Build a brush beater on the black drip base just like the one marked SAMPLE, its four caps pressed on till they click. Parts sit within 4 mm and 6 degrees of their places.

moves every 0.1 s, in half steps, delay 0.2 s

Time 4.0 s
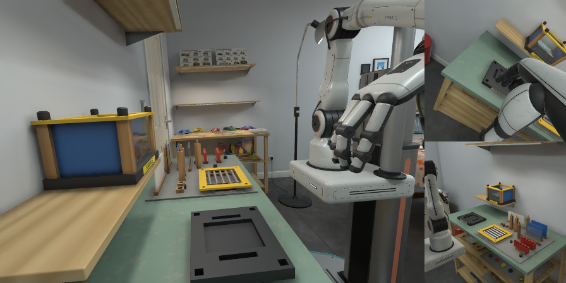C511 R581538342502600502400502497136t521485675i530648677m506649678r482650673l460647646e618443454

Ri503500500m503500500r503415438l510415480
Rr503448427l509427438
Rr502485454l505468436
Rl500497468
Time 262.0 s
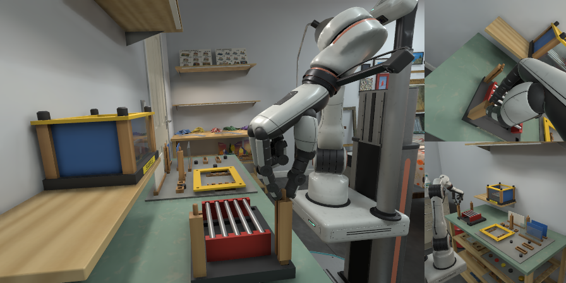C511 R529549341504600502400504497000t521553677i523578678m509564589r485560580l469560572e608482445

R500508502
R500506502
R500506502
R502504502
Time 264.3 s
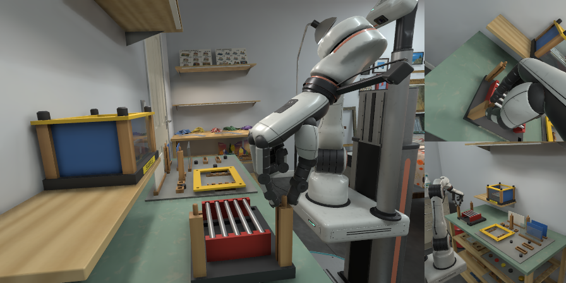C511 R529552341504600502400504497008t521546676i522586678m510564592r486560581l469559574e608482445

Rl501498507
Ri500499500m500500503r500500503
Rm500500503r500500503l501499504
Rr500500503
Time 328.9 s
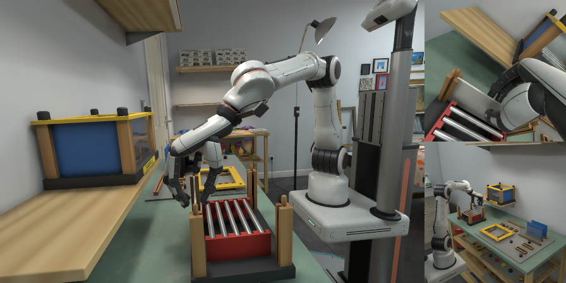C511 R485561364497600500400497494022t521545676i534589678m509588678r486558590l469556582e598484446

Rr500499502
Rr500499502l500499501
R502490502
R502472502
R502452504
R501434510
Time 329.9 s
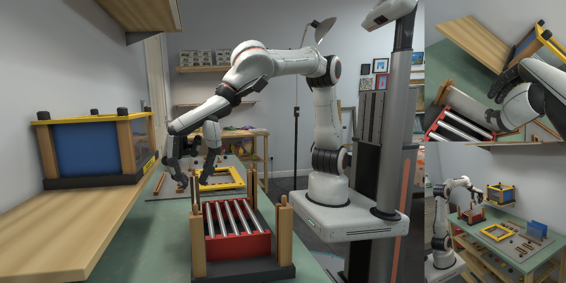C511 R485548366497600500400497494022t521545676i534589678m509588678r486557594l469555584e600483448

R493484597
R491488597502502498500
R491492599
R491496599502502498500
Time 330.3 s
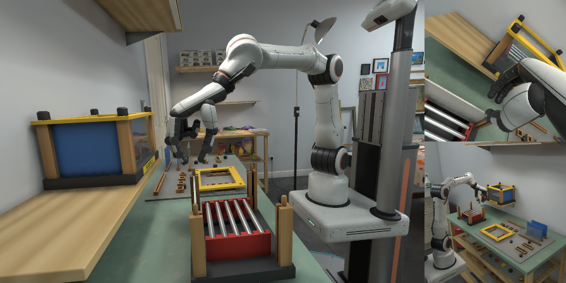C511 R484540387498600500400498495022t521545676i534589678m509588678r486557594l469555584e608480458

R489496601502502498500
R487498601
R487500599502502498500
R487502601
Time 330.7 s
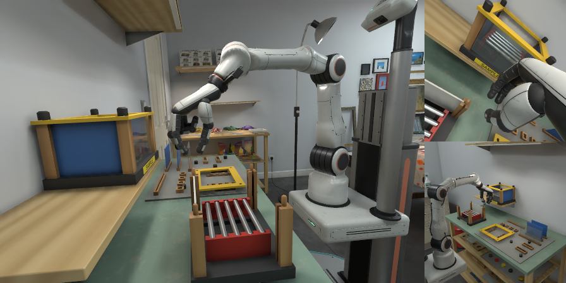C511 R481540409499600500400499496022t521545676i534589678m509588678r486557594l469555584e613480462

R487502599502500498500
R487502599
R487502599502502498500
R489504597
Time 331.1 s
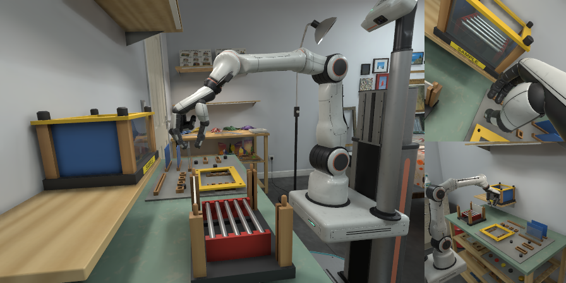C511 R478541430501600500400501496022t521545676i534589678m509588678r486557594l469555584e614480464

R489506597
R489506599502502500500
R489504599
R487506599502502498500
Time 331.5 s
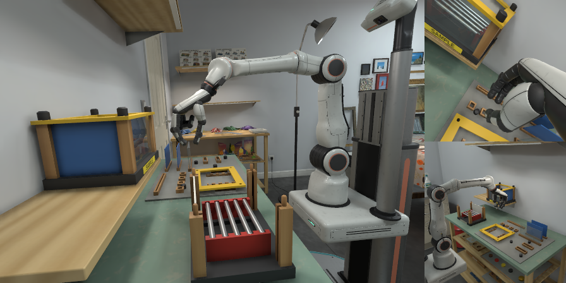C511 R475542452502600500400502497022t521545676i534589678m509588678r486557594l469555584e613480465

R487506599
R489506599
R491506597
R491506597
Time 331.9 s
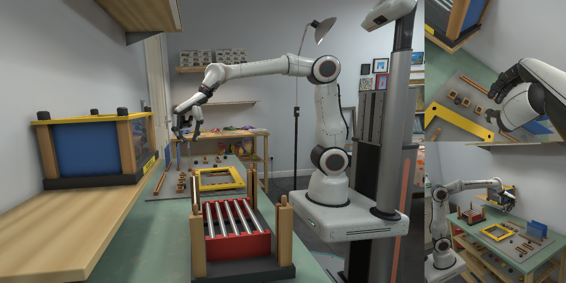C511 R473543473503600500400503497022t521545676i534589678m509588678r486557594l469555584e607480467

R491508597
R491508597
R491508597
R491510595
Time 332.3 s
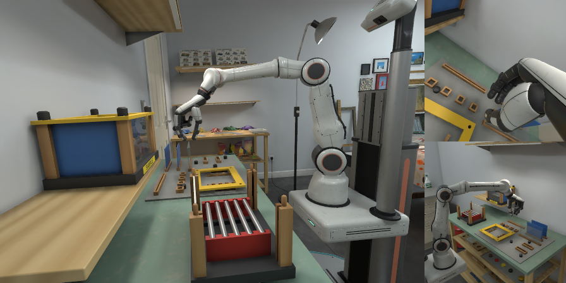C511 R470545494503600500400503497022t521545676i534589678m509588678r486557594l469555584e600482472

R491514595
R489516595
R491520589
R493524571
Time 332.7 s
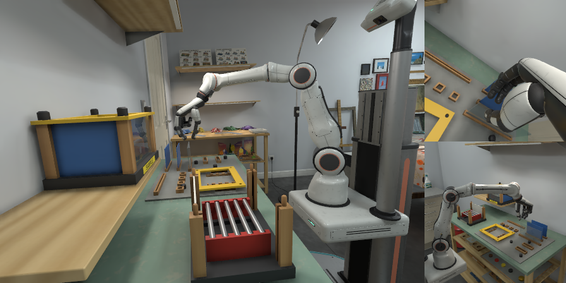C511 R468548515503600500400503497022t521545676i534589678m509588678r486557594l469555584e591485480

R494524551
R494524533
R497518516
R500508504
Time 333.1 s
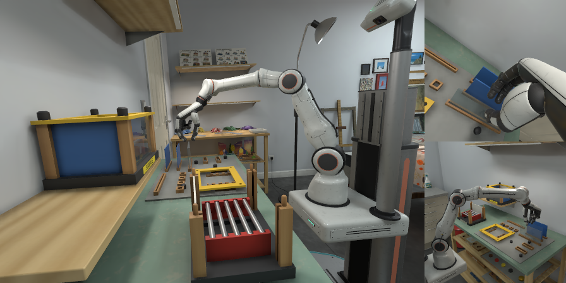C511 R466552529503600500400503497022t521545676i534589678m509588678r486557594l469555584e586488486

hold
hold
hold
hold
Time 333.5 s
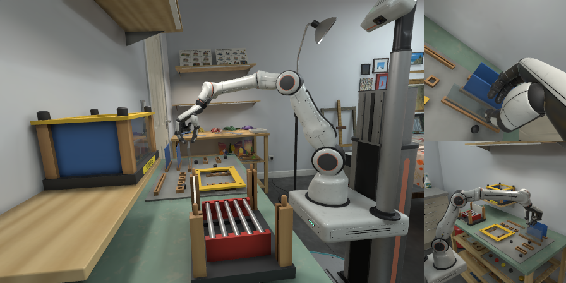C511 R465555531503600501400503498022t521545676i534589678m509588678r486557594l469555584e585489487

hold
R502498496
hold
hold
hold
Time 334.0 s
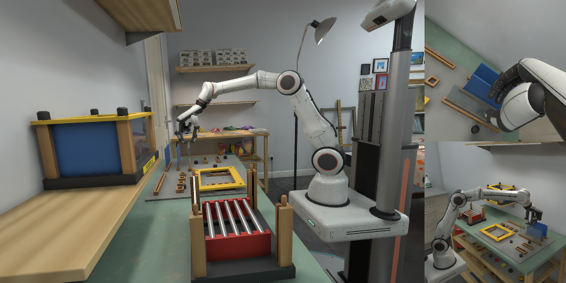C511 R465555531503600501400503498022t521545676i534589678m509588678r486557594l469555584e586489486

hold
R500500500
R500504500
R500508500
R500510500
R500510498
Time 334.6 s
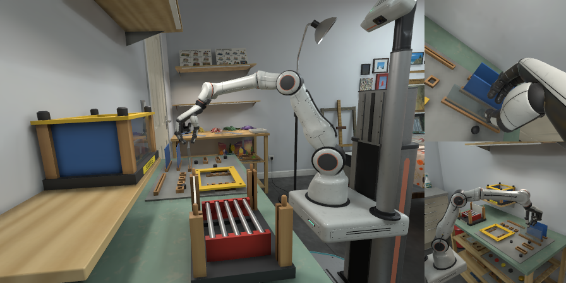C511 R465556531503600501400503498022t521545676i534589678m509588678r486557594l469555584e585489486

R502510498
R502510498
R502508500
R502508500
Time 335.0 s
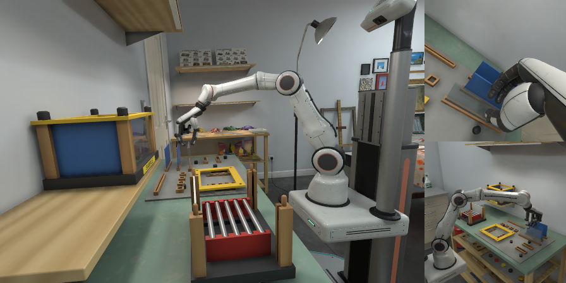C511 R465559531503600501400503498022t521545676i534589678m509588678r486557594l469555584e585489487

R502510500
R502510498
R504510498
R504508500
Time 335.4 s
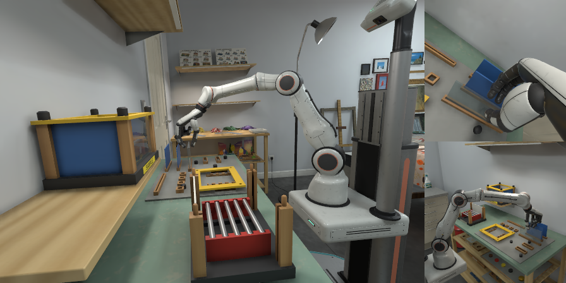C511 R465562531503600501400503498022t521545676i534589678m509588678r486557594l469555584e585489487

R502508502
R502508500
R502506498
R502502498
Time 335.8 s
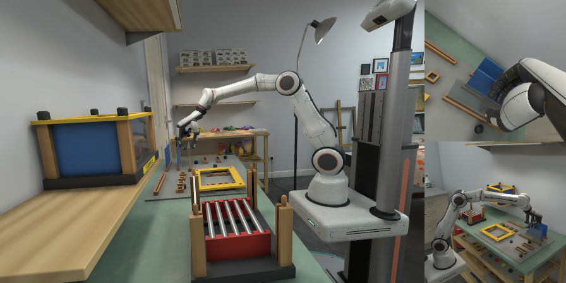C511 R465564531503600501400503498022t521545676i534589678m509588678r486557594l469555584e585489487

hold
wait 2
Rt500504500i500496500m500496500
hold
Ri500496500m500495500
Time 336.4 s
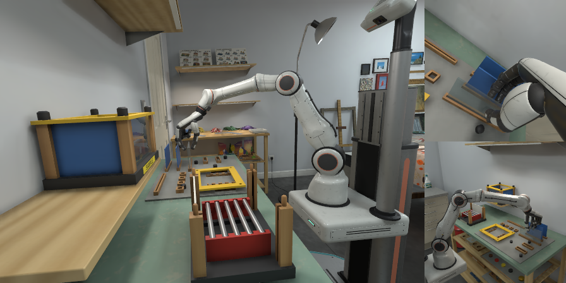C511 R465564531503600501400503498022t521545676i534588678m509588678r486557594l469555584e585489487

Rt500503500i500496500m500495500
Rt500503500i500496500m500495500
Rt500503500i500496500m500495500
Rt500503500i500496500m500495500
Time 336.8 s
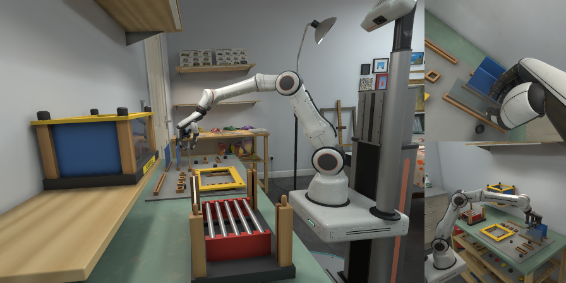C511 R465564531503600501400503498011t521550676i534583678m509581678r486557594l469555584e585489487

Rt500503500i500495500m500495500
Rt500503500i500495500m500496500
Rt500499500i500495500m500500499
Rt500506498i499498499m500497498r500500499l501500499
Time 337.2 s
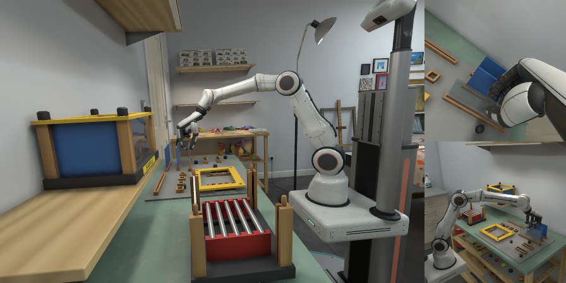C511 R465564531503600501400503498003t522552676i534578678m509576678r486557594l469555584e585489487

Rt501514495i498496497m499494496r500500496l501501496
Rt502520493i498494497m499491496
Ri498493497r500500496l501501496
Rt502517494r500500496l501501497
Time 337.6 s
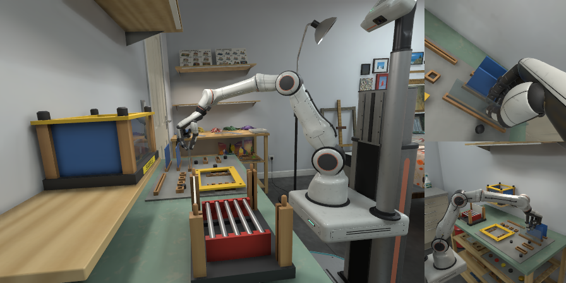C511 R465565531503600501400503498000t521554676i533575677m509575677r486557591l470556582e585489487

Rr500500496l500501497
R502494500r500501496l500501497
R502492500r500501496l500501497
R502490500
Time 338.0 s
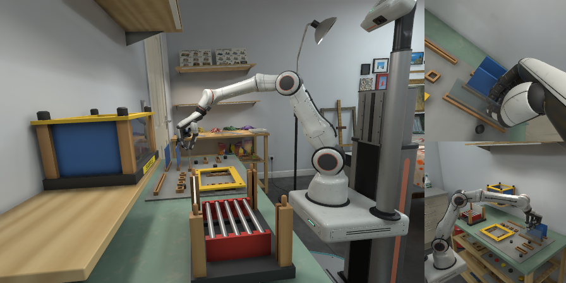C511 R465564531503600501400503498000t521555676i533575677m509575677r486557586l470557577e585489487

R502488500r499501496l500501497
R504484500
R504482500
R502480498r500502499l500501499
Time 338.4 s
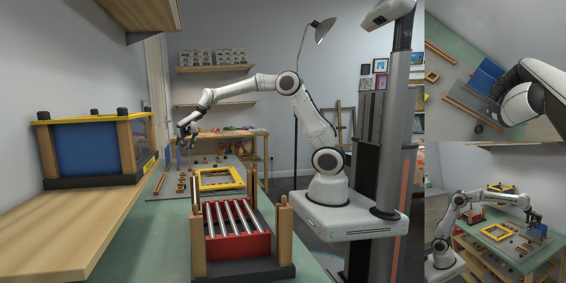C511 R465563531503600501400503498000t521555676i533575677m509575677r486558581l470559574e585489487

R502478498
R502478498
R502482500m499491496r499502499
hold
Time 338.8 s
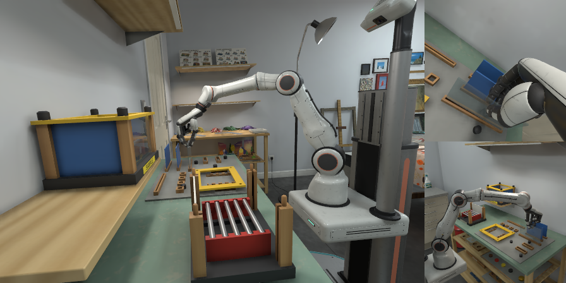C511 R465559531503600501400503498000t521555676i533575677m509574677r486560580l469560572e585489487

hold
hold
hold
R511486491
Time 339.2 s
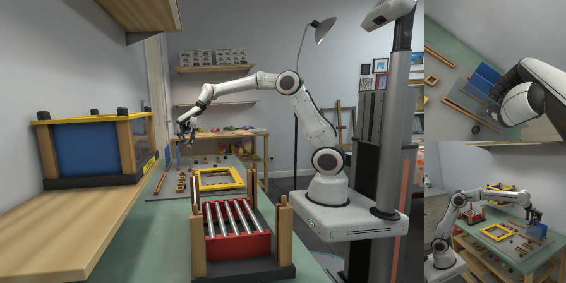C511 R465557531503600501400503498000t521555676i533575677m508574677r485561579l469560572e585489487

R519474483
R526460470
R531456458
R534452441500498500500
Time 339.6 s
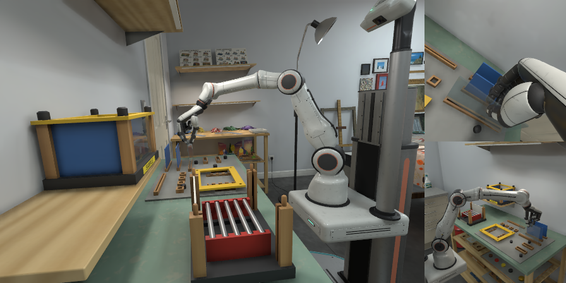C511 R467554529502600501400502498000t521555676i533575677m508574677r485561579l469560572e589487484

R533452431500498500500
R533456425
R532460421500498500500
R530464422
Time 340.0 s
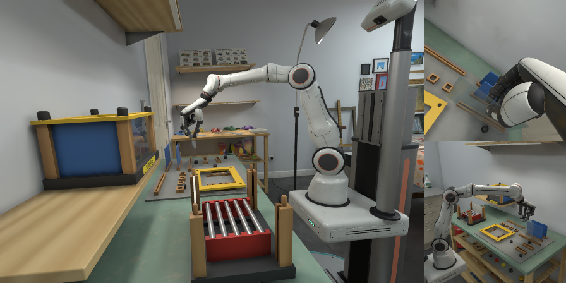C511 R474545516502600502400502497000t521555676i533575677m508574677r485561579l469560572e599482475

R528466422498498500500t501516494i499494497
R528468424498498500500
R528468422500498500500
R530468422500498500500
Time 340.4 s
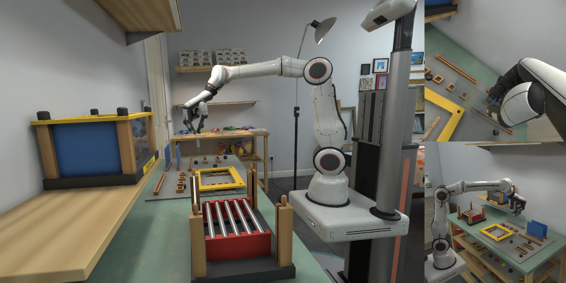C511 R480537499501600502400501496000t521555675i533576677m508574677r485561579l469560572e610480468

R532470423498496500500
R534468421498496502500
R534468421
R534468423498496500500
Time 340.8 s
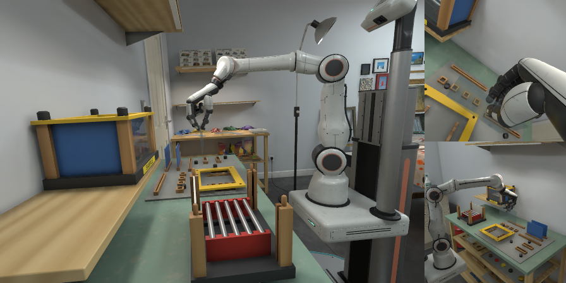C511 R487531482500600502400500494000t521555675i533576677m508574677r485561579l469560572e621480464

R532470423498496500500
R532470423500496500500
R534470421500496500500
R534474421498496500500
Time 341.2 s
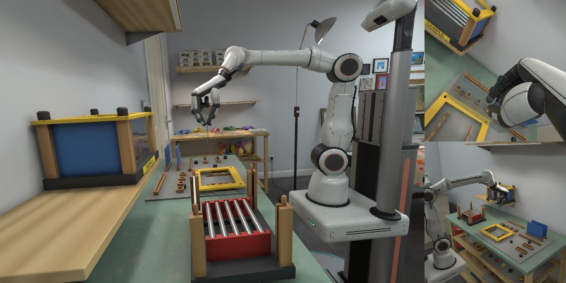C511 R494525464498600502400498492000t521555675i533576677m508574677r485561579l469560572e631480463

R534476421498496500500
R532478421498496500500
R532484419498496500500t500516495i499493498m500491495
R532490419
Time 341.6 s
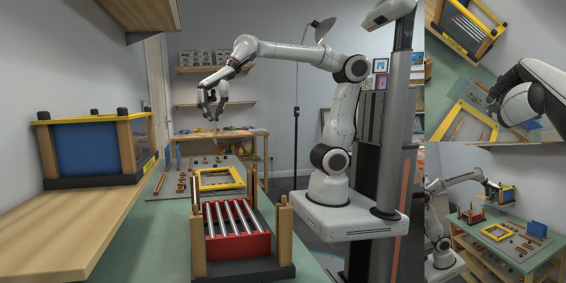C511 R501519447497600503401497490000t521555675i533576677m508574677r485561579l469560572e638482466

R532494419
R530496418
R528498416
R526500418
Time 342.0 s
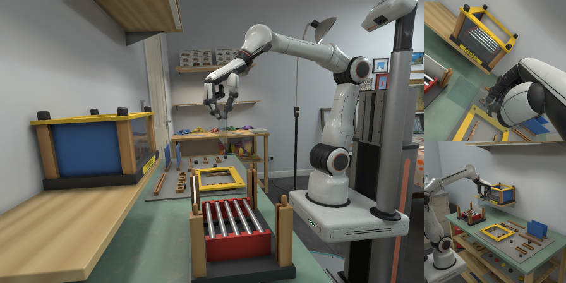C511 R508517429497600503401497489000t521555676i534576677m509574677r485561579l469560572e639482472

R528500418
R528498416
R528498418
R526500418
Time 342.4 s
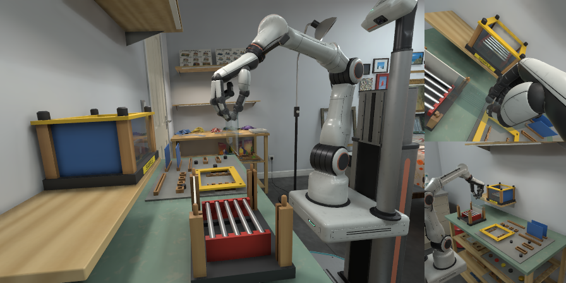C511 R514517410497600503401497489000t521555676i534576677m509574677r485561579l469560572e635482475

R526500418
R524500416
R524500416
R524500416
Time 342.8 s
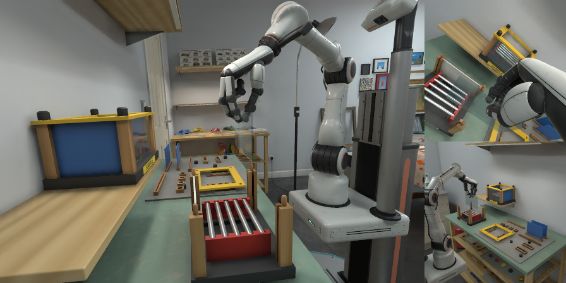C511 R520517392497600503401497489000t521555676i534576677m509574677r485561579l469560572e628480474

R522502418
R519510430
R514516445
R507520465
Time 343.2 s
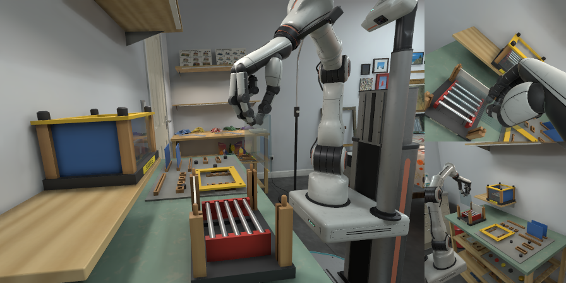C511 R524518375497600502401497489000t521555676i534576677m509574677r485561579l469560572e622480469

R503520484
R502514496
hold
hold
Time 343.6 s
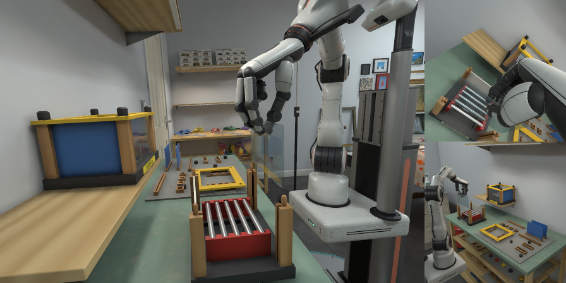C511 R526522366497600502401497489000t521555676i534576677m509574677r485561579l469560572e618479464

hold
hold
hold
R500498504
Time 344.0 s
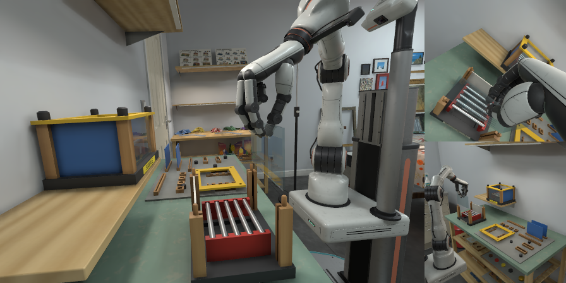C511 R527523366497600502401497489000t521555676i534576677m509574677r485561579l469560572e619479465

R498498506i498494498m499490495
R498498506
hold
hold
R502498504
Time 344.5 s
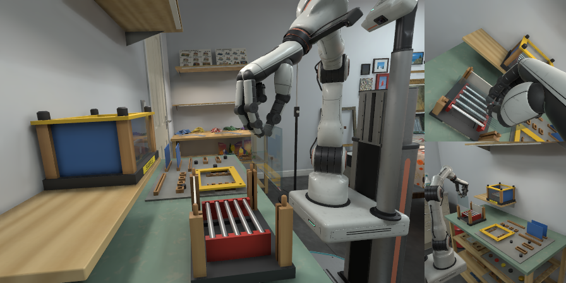C511 R526523366497600502401497489000t521555676i533576678m509574677r485561579l469560572e619479465

R504500506500498502500
R507500508498496504500
R507502510
R505502508498498502500
R502508504
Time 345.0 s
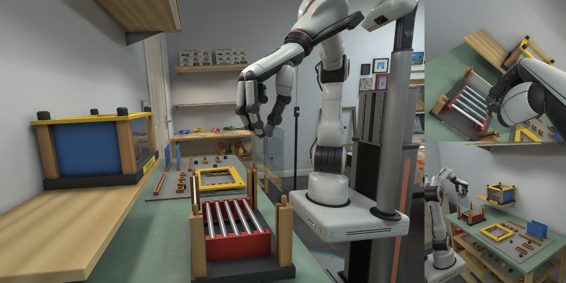C511 R527523367495600501401495487000t521555676i533576678m509574677r485561579l469560572e620480467

R500508502
R500508502
R500508504
R502506504
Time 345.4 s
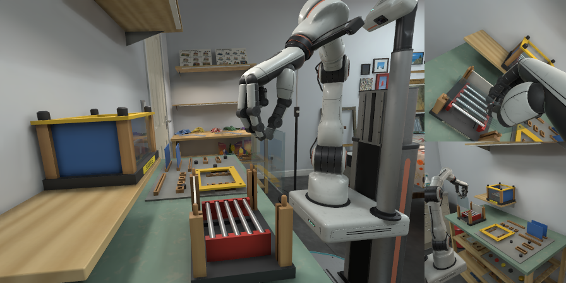C511 R527526367495600501401495486000t521555676i533576678m509574677r485561579l469560572e621480468

R500506502
R500508502
R500510502
R500508504
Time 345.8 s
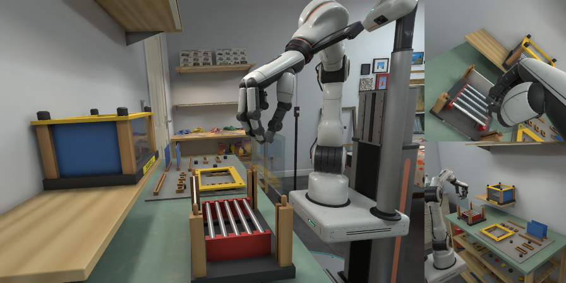C511 R527527367495600501401495486000t521555676i533576678m509574677r485561579l469560572e621480468

R500504504
hold
hold
R500498502
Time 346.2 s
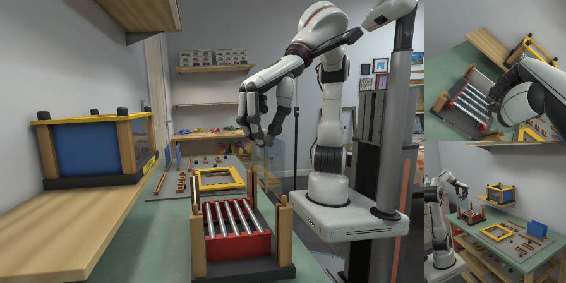C511 R527529368495600501401495486000t521555676i533576678m509574677r485561579l469560572e621480469

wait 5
R500500502
hold
R500500502
R500500502
R500502502
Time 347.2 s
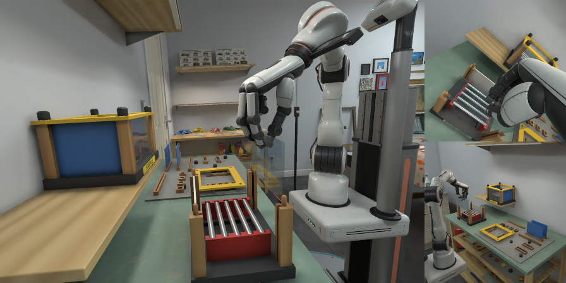C511 R527530367495600501401495486000t521555676i533576678m509574677r485561579l469560572e621480469

R502502504m498489494
R502502504
R500504502
R500506502
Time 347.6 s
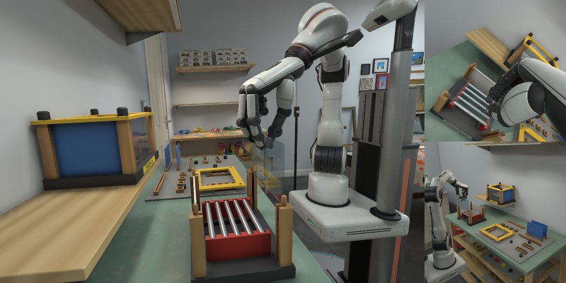C511 R527530368495600501401495486000t521555676i533576678m508574677r485561579l469560572e621480469

R500506502
R500504502
R500506502
R500508502
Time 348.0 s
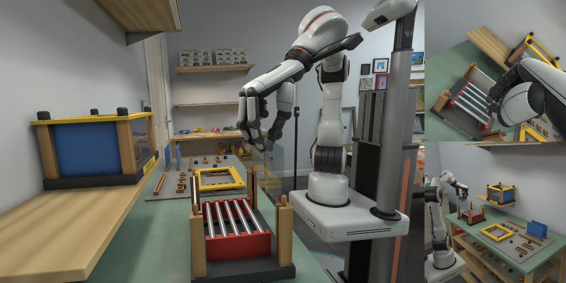C511 R527532367495600501401495486000t521555676i533576678m508574677r485561579l469560572e621480469

R500510502
R500510504
R500508504
R500508502
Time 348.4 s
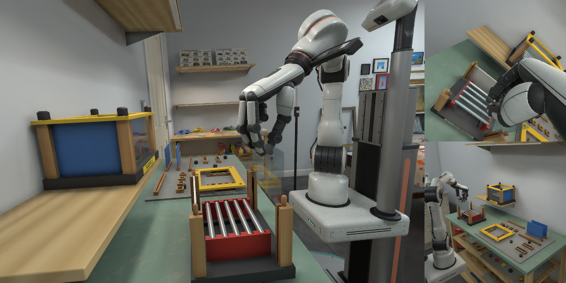C511 R527535367495600501401495486000t521555676i533576678m508574677r485561579l469560572e621480469

R500510502
R500510502
R500510504
R500510504
